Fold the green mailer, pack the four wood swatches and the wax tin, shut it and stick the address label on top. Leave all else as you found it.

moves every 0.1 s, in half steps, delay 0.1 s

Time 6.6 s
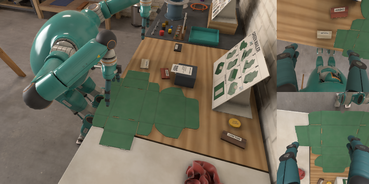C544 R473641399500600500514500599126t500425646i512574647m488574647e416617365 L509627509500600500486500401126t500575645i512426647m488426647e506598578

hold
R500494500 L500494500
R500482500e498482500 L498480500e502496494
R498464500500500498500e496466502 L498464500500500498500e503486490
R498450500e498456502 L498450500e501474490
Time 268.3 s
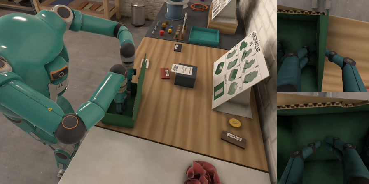C544 R481680405501600503519497598012t500485645i512514647m488514646e449622336 L488678440499600493517507598015t500510642i512478644m488478645e474632517

L500496496494500502500t500477488i500514496m500514496
L500494494t500477488m500514496
Lt500477487i500513496
Rt500492504 Lt500477487i500511497m500511497
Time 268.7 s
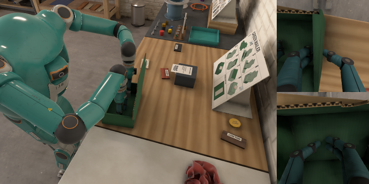C544 R481680405501600503519497598012t500485645i512514647m488514646e449622336 L488678441498600491517510598004t500505642i512484643m488484643e473632519

hold
Lm500512496
Lt500477486
hold
Rt500493503
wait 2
L501498492504500498500
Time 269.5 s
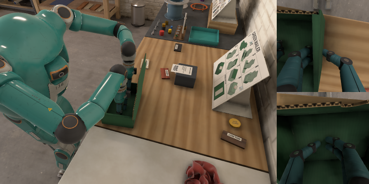C544 R481680405501600502519497598012t500485645i512514647m488514646e449622336 L488678441498600491517510598004t500505643i512484644m488484644e473632519

L500500494510500497500
L500502494512500497500
L500504494512502499500
L500506494514502499500e514488473
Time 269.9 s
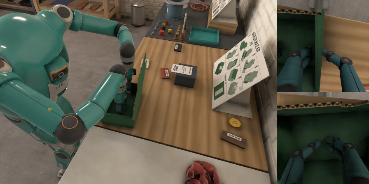C544 R481680405501600503519497598012t500486645i512514647m488514646e449622336 L488678441500600498517502598003t500505643i512484644m488484645e474631516

L501510492514500499500e516484473
Rt500493503 L501512492514500497500e516484473
L500514494514500497500e514486473
L500516494512500499500e512488475
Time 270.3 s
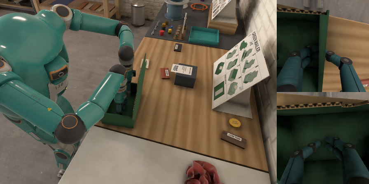C544 R481680405501600503519497598012t500486645i512514647m488514646e449622336 L488678441502600508518492598003t500505643i512484644m488484644e477627511

L500518494510500501500e509490481
Li500514495m500514495
hold
hold
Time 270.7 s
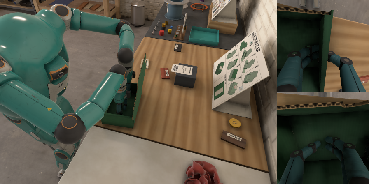C544 R481680405501600503519497598011t500486645i512514647m488514646e449622336 L488678441503599513518487598003t500505643i512485643m488485643e479624508

L502510498
L502504500498500502500t500482490i500510497m500510497
L500502498494500502500t500494497i500504499m500504499
L500500498492500501500t500501500i500500499m500500499
Rt500492503 L500496496490500501500t500502500i500498500m500498500
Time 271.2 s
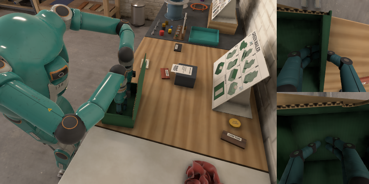C544 R481680405501600503519497598011t500486645i512514647m488514646e449622335 L488678441502599510518490598005t500506644i512484644m488484644e479624509

L502488496488500503500t500499500i500500499m500500499
L502466498484500503500t500499499i500499500m500499500
Ri500499500 L502442502482500503500t500506499i500494501m500494501
L500424506482500505500t500519499i500487502m500487502
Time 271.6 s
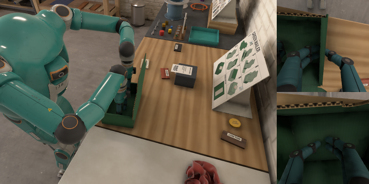C544 R481680405501600503519497598012t500486645i512514647m488514646e449622335 L488673441500600500518500598009t500510645i512484643m488483643e478623514

L499420508484500505500t500523500i500488503
L500448506t500515501i500493502m500494502
L502482502496500502500t500505501i500499501
L502500498t500499501i500500501m500500501
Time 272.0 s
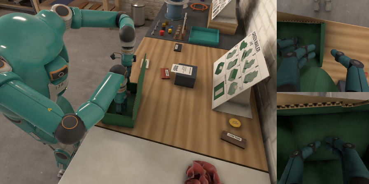C544 R481680405501600503519497598011t500485645i512514647m488514646e449622335 L487659442498600490518510598041t500530645i512472646m488472646e477617520

hold
hold
Rt500493504
L504504500
hold
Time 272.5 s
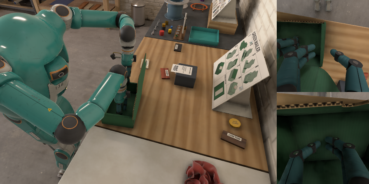C544 R481680405501600503519497598011t500486645i512514647m488514646e449622335 L487659442498599489518511598040t500529645i512472647m488472646e477617520

Rt500492504
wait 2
R498512500 L504518494506500498500t500498500i500502500m500501500
R498500502 L505534492512500497500t500493498i500506498m500505499
R498484500 L505542492514500497500t500498500i500502500m500502500
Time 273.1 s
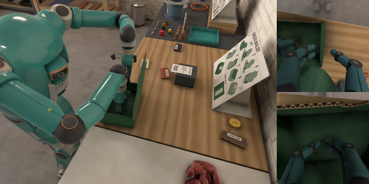C544 R481679405501600503519497598011t500485646i512514647m488514646e449622336 L488661441498600491518509598039t500528645i512472647m488472646e477618519

R496464498t500492502i500502500m500502500 L500538494514500499500t500492498i500507498m500507499
R496440498t500500498 L498528498t500499501i500502501m500502501
R494424496t500503497i500503500m500502500 L500516500t500497501i500504501m500504501
R494420494t500503497i500503500m500503500 L500508502t500498502i500503501m500503501
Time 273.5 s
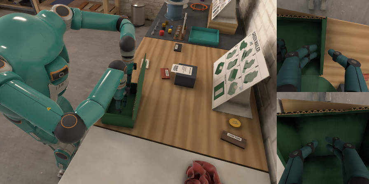C544 R481672405501600504519496598020t500478648i512515647m488515646e450619335 L488668440500600500518500598027t500522644i512478646m488478646e479621514

R495426488t500500499i500504500m500504500 Lt500496501i500505500m500505500
R486446463504498500500t500495499i500507500m500507500 Lt500495500i500506500m500506500
R476466436508498499500t500497500i500504500m500504500e459478429 Lt500494500i500505500m500506500
R473478418510500499500t500491500i500509500m500509500 Lt500494500i500505500m500505500
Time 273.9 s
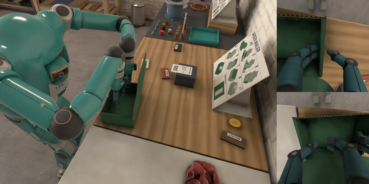C544 R479656401501600505518495598023t500479646i512519647m488519647e449611330 L488669441500600500518500598020t500519646i512482647m488482647e478621514

R474480414510500499500t500496500i500504500m500504500 Lt500495500i500505500m500506500
R474482416508498501500t500489500i500511500m500510500 Lt500494500i500505500m500506500
R475482418508498501500t500497500i500504500m500503500 Lt500494500i500505500m500506500
R477488418t500491500i500510500m500510500 L502502506t500498499i500502499m500502499
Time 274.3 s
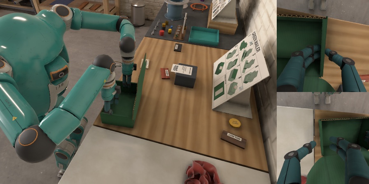C544 R473651383503599512518488598038t500472646i512526647m488527647e435607313 L488669440500600500518500598008t500513646i512487647m488488647e478621514

R480494416t500497500i500503500m500504500 L505502512t500488494i500510496m500511495
R484496417t500491500i500509500m500510500 L511502521t500478487i500518491m500519490
R486496417t500497500i500503500m500503500 L518500529500502500500t500472483i500522489m500523488
R482498417t500491500i500509500m500509500 L524502534
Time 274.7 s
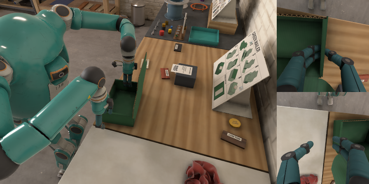C544 R468649365503599514517485597052t500465646i512534647m488534647e419604301 L490669443500600500518500598004t500511645i512489646m488489647e478621516

R481500423m500506500 L530504538500502500500
R487502453 L531502542502502500500m500523489
R495502484 L529500546502504500500
L527500546
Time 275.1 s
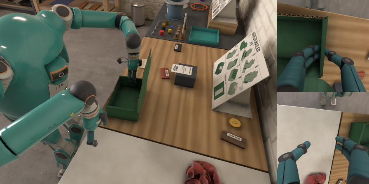C544 R465649350503599514517485597068t500457646i512542647m488542647e405599295 L495669451500600500520500598003t500510645i512490646m488489646e475619522

L525500544500502498500
L521500540500502498500
L518502533500502500500
L514502523
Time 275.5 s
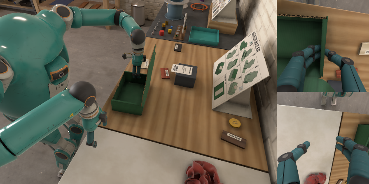C544 R465649350503599514517486597069t500456646i512542647m488542647e405599295 L501669460500600500522500598003t500510645i512490646m488489646e472617529

L511500517
hold
hold
L500500500
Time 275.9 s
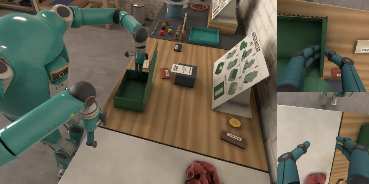C544 R465649350502599514517486597069t500456646i512542647m488542647e405599295 L503669464500600500522500597003t500510645i512490646m488489646e471616531

hold
hold
hold
L498500500
L498498500
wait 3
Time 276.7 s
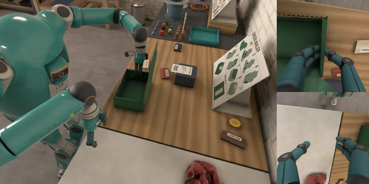C544 R465649350502599514517486597069t500456646i512542647m488542647e405599295 L503669464500600500522500597003t500510645i512489646m488489646e471616531

Lt500486493i500511495m500512495
Lt500501500i500501500m500501500
Lt500501500i500499500m500499500
Lt500502500i500497500m500497500
Lt500502500i500496500m500496500
Lt500508500i500492500m500492500
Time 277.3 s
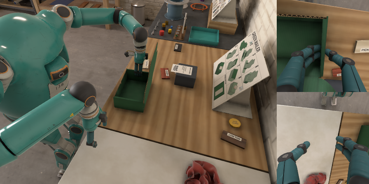C544 R465649350502599514517486597069t500456646i512542647m488542647e405599295 L503669464500600500522500597009t500513645i512487646m488487647e471616531

Lt500509500m500492500
Lt500507500m500494500
Li500497500
hold
